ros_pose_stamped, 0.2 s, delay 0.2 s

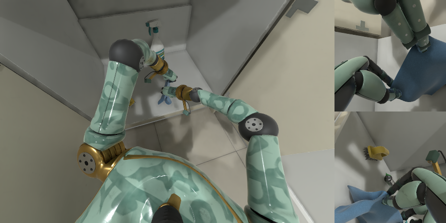R 425 202 109, 41 35 -84, -25 93 27, 0, tips 12 38 104, 13 51 105, 5 38 53. L 507 229 112, 36 31 -88, -31 93 20, 0, tips 12 -29 105, 14 -43 105, 5 -38 53. Camera 112 32 577, 42 22 -88, 47 -89 0
right_pose: {position: {x: 0.4252, y: 0.2018, z: 0.1088}, orientation: {x: -0.089, y: 0.955, z: 0.164, w: 0.229}}
right_gripper: {position: 0.0000}
right_thumb: {thumb_x: 0.0121, thumb_y: 0.0382, thumb_z: 0.1042}
right_index: {index_x: 0.0131, index_y: 0.0506, index_z: 0.1052}
right_middle: {middle_x: 0.0054, middle_y: 0.0380, middle_z: 0.0526}
left_pose: {position: {x: 0.5074, y: 0.2292, z: 0.1118}, orientation: {x: -0.133, y: 0.961, z: 0.131, w: 0.203}}
left_gripper: {position: 0.0000}
left_thumb: {thumb_x: 0.0118, thumb_y: -0.0290, thumb_z: 0.1052}
left_index: {index_x: 0.0139, index_y: -0.0429, index_z: 0.1054}
left_middle: {middle_x: 0.0053, middle_y: -0.0378, middle_z: 0.0531}

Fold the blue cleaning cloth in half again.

right_pose: {position: {x: 0.4569, y: 0.1805, z: 0.0854}, orientation: {x: -0.093, y: 0.942, z: 0.174, w: 0.272}}
right_thumb: {thumb_x: 0.0146, thumb_y: 0.0510, thumb_z: 0.0987}
right_index: {index_x: 0.0157, index_y: 0.0367, index_z: 0.0998}
right_middle: {middle_x: 0.0054, middle_y: 0.0381, middle_z: 0.0526}
left_pose: {position: {x: 0.5403, y: 0.2079, z: 0.0890}, orientation: {x: -0.133, y: 0.961, z: 0.129, w: 0.204}}
left_thumb: {thumb_x: 0.0140, thumb_y: -0.0461, thumb_z: 0.0996}
left_index: {index_x: 0.0173, index_y: -0.0266, index_z: 0.0983}
left_middle: {middle_x: 0.0053, middle_y: -0.0378, middle_z: 0.0530}
